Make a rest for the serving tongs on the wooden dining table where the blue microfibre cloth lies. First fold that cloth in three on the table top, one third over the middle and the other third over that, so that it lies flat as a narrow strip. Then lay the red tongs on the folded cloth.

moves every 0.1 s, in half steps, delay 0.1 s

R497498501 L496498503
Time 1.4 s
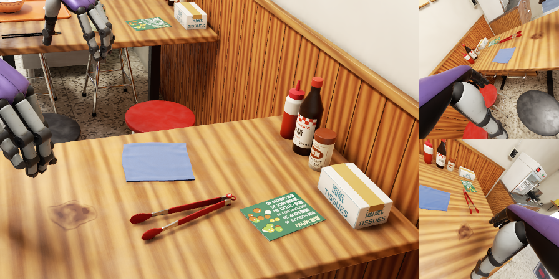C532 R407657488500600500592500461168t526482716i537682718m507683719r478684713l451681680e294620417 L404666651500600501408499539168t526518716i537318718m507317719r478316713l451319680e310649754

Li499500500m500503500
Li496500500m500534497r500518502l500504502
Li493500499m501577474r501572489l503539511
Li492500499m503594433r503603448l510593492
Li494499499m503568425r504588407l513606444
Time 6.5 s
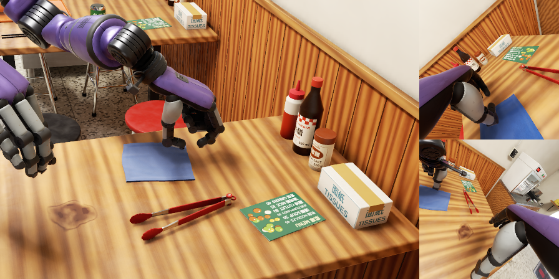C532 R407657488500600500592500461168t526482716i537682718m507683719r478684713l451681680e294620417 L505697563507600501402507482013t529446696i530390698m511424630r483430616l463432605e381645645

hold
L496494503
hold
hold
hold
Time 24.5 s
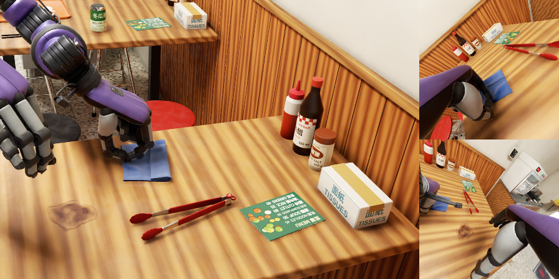C532 R407657488500600500592500461168t526482716i537682718m507683719r478684713l451681680e294620417 L460708557501600500402501478000t523428695i532410698m512421610r482425598l461427589e373656661

hold
L499498502
hold
hold
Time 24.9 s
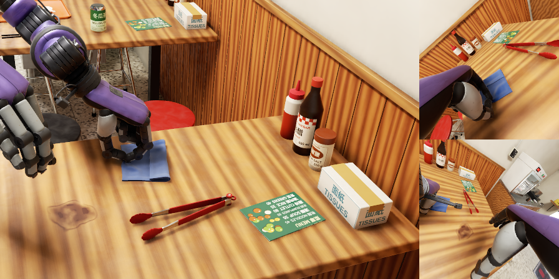C532 R407657488500600500592500461168t526482716i537682718m507683719r478684713l451681680e294620417 L460709557501600500402501478000t523428695i532410698m512421610r482425598l461427589e373656661

hold
L497498501
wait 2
L502494501499498506500
L504490500496498516500
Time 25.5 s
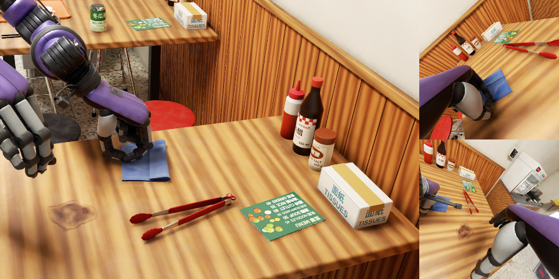C532 R407657488500600500592500461168t526482716i537682718m507683719r478684713l451681680e294620417 L460709557500600500402500478000t523428695i532410698m512421610r482425598l461427589e373656661

L510486499494498527500
L513486501494498531500e531462456
L514482499492496532500
L515482497492496532500t509481492
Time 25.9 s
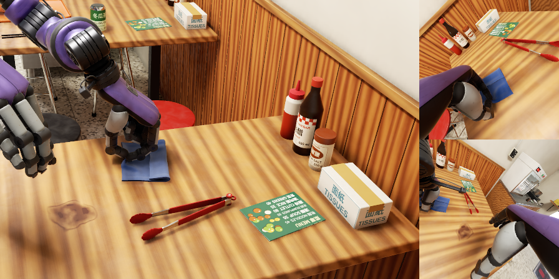C532 R407657488500600500592500461168t526482716i537682718m507683719r478684713l451681680e294620417 L461707557480598496405479476000t523428695i532410698m512421610r482425598l461427589e377652656

L514484499490494531500
L513488501489492528500i504518489
L512490502490490526500
L512490502490490526500
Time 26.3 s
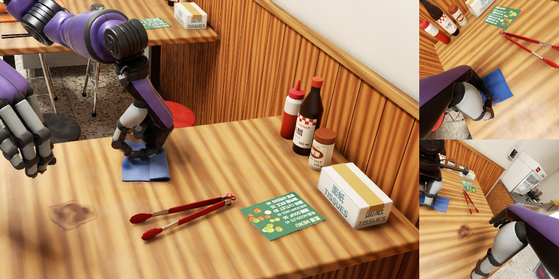C532 R407657488500600500592500461168t526482716i537682718m507683719r478684713l451681680e294620417 L463704556455588487415453475000t523428695i532411698m512421610r482425598l461427589e382644648

L514492499490490526500e533436457
L516494500491490525500e540424456
L522490505490490522500e536420447
L524490506493492517500e530418437
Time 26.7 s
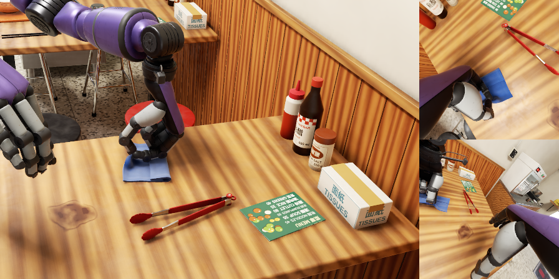C532 R407657488500600500592500461168t526482716i537682718m507683719r478684713l451681680e294620417 L465702555436573477431432474000t523428695i532411698m512421610r482425598l461427589e389633641

L530492507496494507500
L534496509
L535496510503500486500
L532496513507502479500
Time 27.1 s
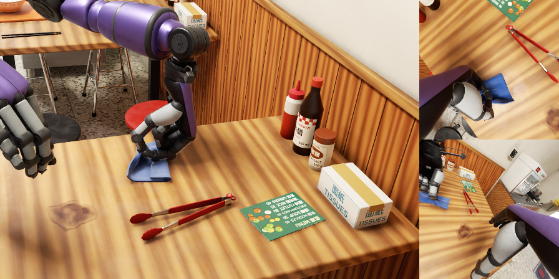C532 R407657488500600500592500461168t526482716i537682718m507683719r478684713l451681680e294620417 L471701555429565472440424476000t523428695i532411698m512421610r482425598l461427589e394617631

L522498510509506471500
L513502509510510465500
L507504508509512464500
L507502508507512467500
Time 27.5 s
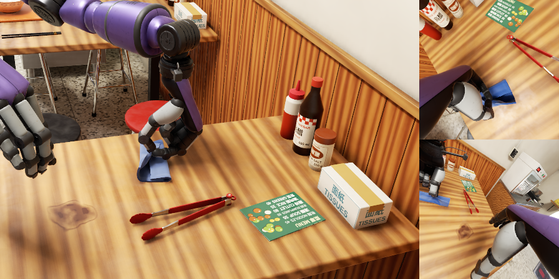C532 R407657488500600500592500461168t526482716i537682718m507683719r478684713l451681680e294620417 L478702558444581481423441475000t523428695i532411698m512421610r482425598l461427589e393623636

L510504508507512472500
L510504508508512473500
L507504508506512476500e488520498
L505502507504510480500
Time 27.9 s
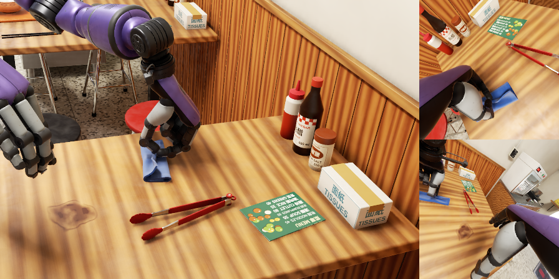C532 R407657488500600500592500461168t526482716i537682718m507683719r478684713l451681680e294620417 L482704560463593492410462480000t523428695i532410698m512421610r482425598l461427589e390633647

L503502504504508484500
L503502504504506489500
L501500503501504494500
hold
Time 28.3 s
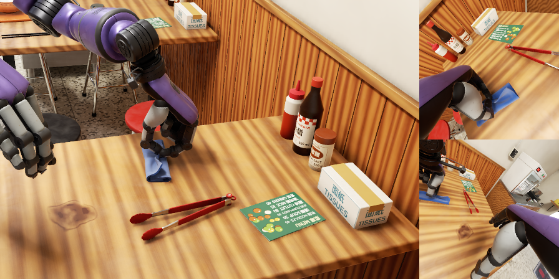C532 R407657488500600500592500461168t526482716i537682718m507683719r478684713l451681680e294620417 L484705561474596496405474484000t523428695i532410698m512421610r482425598l461427589e387638651

hold
hold
hold
L497498501
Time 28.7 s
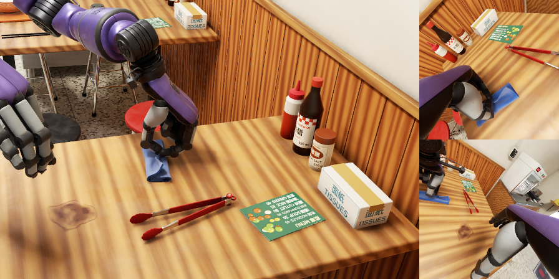C532 R407657488500600500592500461168t526482716i537682718m507683719r478684713l451681680e294620417 L484705561474596496405474484000t523428695i532410698m512421610r482425598l461427589e387638652

hold
hold
Lt508483492i503516490m500500501r500499500
L499496502t507496497i501503495m499502508r500502506l502503504
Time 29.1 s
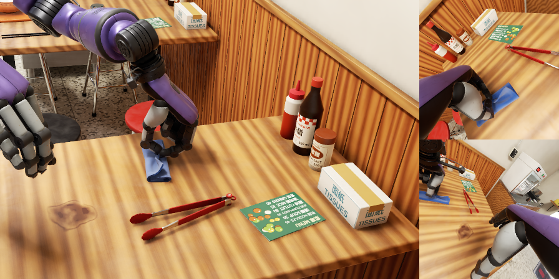C532 R407657488500600500592500461168t526482716i537682718m507683719r478684713l451681680e294620417 L484705561474596496405473484000t523428695i532410698m512421610r482425598l461427589e387638652

L500496500500500496500t506511500i499486500m500505511r500504514l502504510
L502498501500500491500t505518502i498479501m499502517r500503510l501503509
L499498502503498486500t504520503i497479502l500501506
L500496500502500483500t501510501i498490501r500500504l500500503
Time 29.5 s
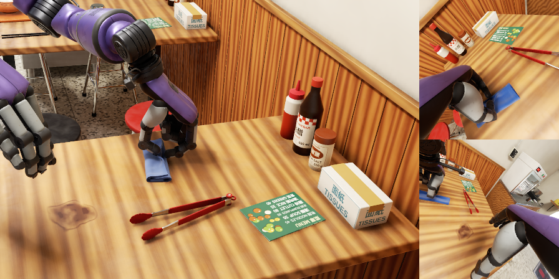C532 R407657488500600500592500461168t526482716i537682718m507683719r478684713l451681680e294620417 L485705562478598496404478484005t528441696i531394698m511425625r482429610l462431599e386639653

L501492498503500481500i499498499m500499503r500502505l501500503
L501488503504500480500t500499499r500500504l501500503
L499478502503500481500i500501500r500500503l501500503
L499468497502500485500i500501500l501501502
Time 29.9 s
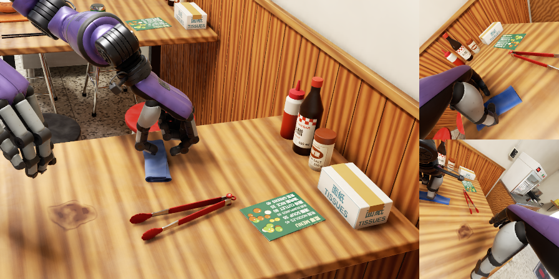C532 R407657488500600500592500461168t526482716i537682718m507683719r478684713l451681680e294620417 L486703562494600499402494483015t529447696i530388698m511424629r482430614l462431602e384642657

L497460480502500492500l501501502
L493458464502500496500
L492460457
L492468461e514474446
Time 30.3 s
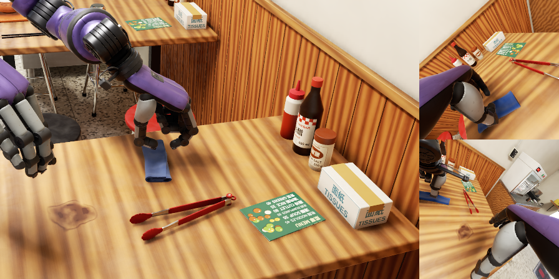C532 R407657488500600500592500461168t526482716i537682718m507683719r478684713l451681680e294620417 L486695556500600499401500483014t529446696i530388698m511424629r482430616l463432604e384642656

L494476474
L495482481
L495488488
hold
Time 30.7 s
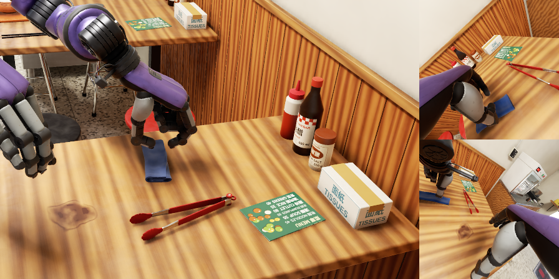C532 R407657488500600500592500461168t526482716i537682718m507683719r478684713l451681680e294620417 L485691551500600500401500483014t529446696i530388698m511424629r482430616l463432604e386639650

hold
hold
Li500501500
Lt500505505i500495507m499500507
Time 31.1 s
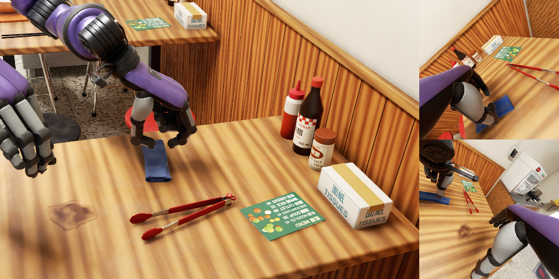C532 R407657488500600500592500461168t526482716i537682718m507683719r478684713l451681680e294620417 L485691551500600500401500483014t529446696i530388698m511424629r482430616l463432604e386639649

Lt499524518i501471520m498494535
Lt498551523i505447522m496458574
Lt498561514i508446512m497418577
Lt498548502i507466501m499403550
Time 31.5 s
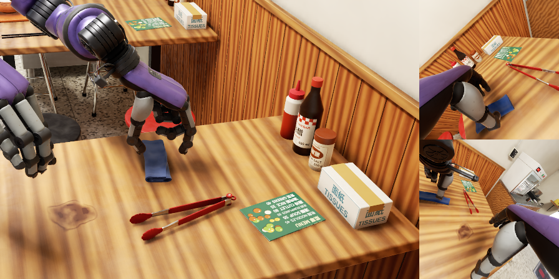C532 R407657488500600500592500461168t526482716i537682718m507683719r478684713l451681680e294620417 L485691551500600500401500483082t528483718i532345722m508404689r482430616l463432604e386639650

Li507487498m504434515
Li505491498m504469501
hold
hold
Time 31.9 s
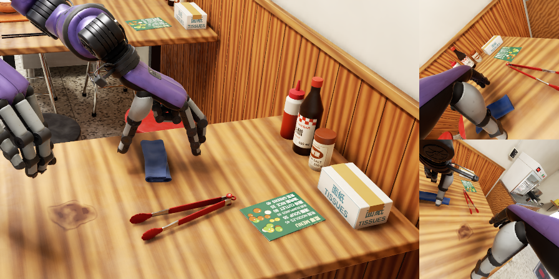C532 R407657488500600500592500461168t526482716i537682718m507683719r478684713l451681680e294620417 L485691551500600500401500483168t526518716i541320719m511319719r482430616l463432604e386639650

hold
hold
hold
hold
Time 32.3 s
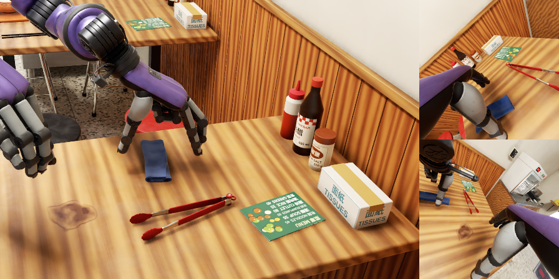C532 R407657488500600500592500461168t526482716i537682718m507683719r478684713l451681680e294620417 L485691551500600500401500483168t526518716i541318719m511317719r482430616l463432604e386639650

hold
hold
L499496493500506500500t500488501i500510501m500508500
L502494485498512499500t500484501i500514501m500513500
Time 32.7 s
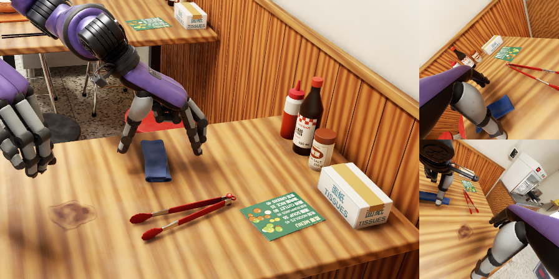C532 R407657488500600500592500461168t526482716i537682718m507683719r478684713l451681680e294620417 L485691550500600500401500484168t526518716i541318719m511317719r482430616l463432604e386639650

L503492479499518497500t500485501i500513500m500513500
L503492474499522497500t500488500i500510499m500513500
L505490471497524496500t500487500i500511500m500513500
L506490469496524495500t500487500i500513500m500512500
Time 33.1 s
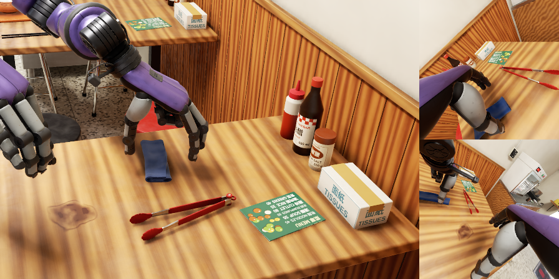C532 R407657488500600500592500461168t526482716i537682718m507683719r478684713l451681680e294620417 L486690545500600500400500499137t526499718i541336719m511335719r482430616l463432604e387638650

L505490471496524495500t500488500i500513500m500512500
L505490471496524495500t500489500i500512500m500512500
L505488471496524495500t500490500i500512500m500512500
L505490471495524497500t500490500i500512500m500512500
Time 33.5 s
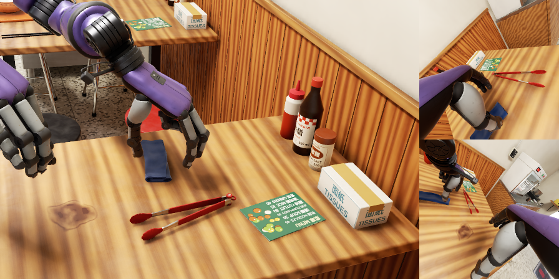C532 R407657488500600500592500461168t526482716i537682718m507683719r478684713l451681680e294620417 L487689538502600500402502518105t526483718i541352719m511351719r482430616l463432604e388636650

L504492472493522496500t500491500i500512500m500512500e509486489
L504494472494522494500t500491500i500512500m500512500
L505492471494524494500t500491500i500512500m500512500
L505494471495524497500t500491500i500512500m500512500
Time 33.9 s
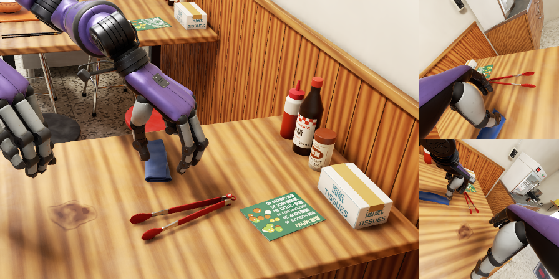C532 R407657488500600500592500461168t526482716i537682718m507683719r478684713l451681680e294620417 L489688531503600498407504536079t526472718i541368719m511366719r482430616l463432604e389633650

L505494471495522497500t500491500i500512500m500512500
L505496471493522496500t500490500i500512500m500512500
L505498471494524494500t500490500i500512500m500512500
L505498471494524494500t500490500i500512500m500512500
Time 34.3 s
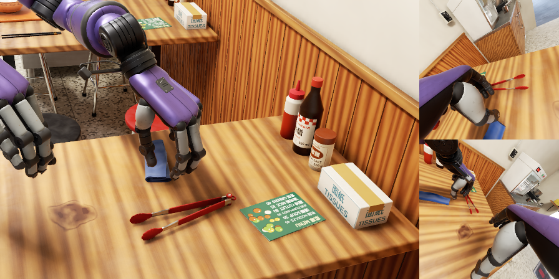C532 R407657488500600500592500461168t526482716i537682718m507683719r478684713l451681680e294620417 L490688524504600497415505553052t526460718i541383719m511381719r482430616l463432604e391631648

L505498471494522494500t500489500i500511500m500512500
L504500472494522494500t500489500i500505500m500505500
L502502471495522497500t500489500i500504500m500505500
L505502471495522497500t500499499m500502499
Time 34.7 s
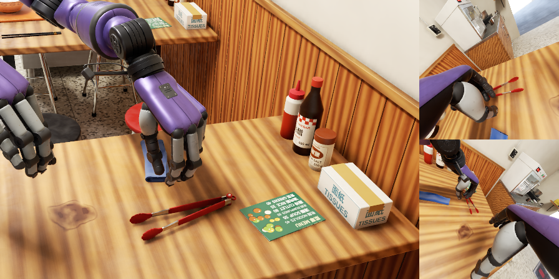C532 R407657488500600500592500461168t526482716i537682718m507683719r478684713l451681680e294620417 L492689517505600495427507568027t526447718i541395719m511393719r482430616l463432604e392628645

L506500469494522494500t501491497i499507498m500508498r500500496l500499497
L505502471494522494500t500499500i500501500m501500500r500500499l501500500
L502502471494522494500t501489498i499504499m500503499r500500498l500500498
L504502472496522495500t501482495i499507497m500506497r500499495l501499496
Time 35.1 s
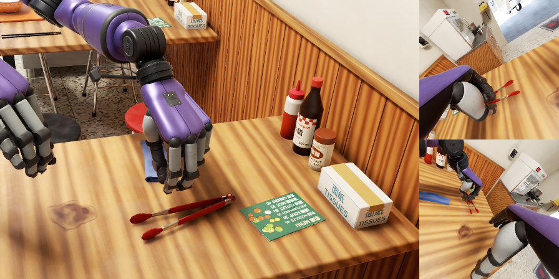C532 R407657488500600500592500461168t526482716i537682718m507683719r478684713l451681680e294620417 L494690510505600493441509580016t527441717i541399719m511398718r483430614l463432603e392625638

L502502476495518497500t499503501i500498501m500499501r500500501l500500501
L500500479495514497500t500499500i501500500m500501500r500499500l501500500
L499498486496510495500t499511504i501493502m500495503r500500504l500501504
L499496490497508496500r500500502
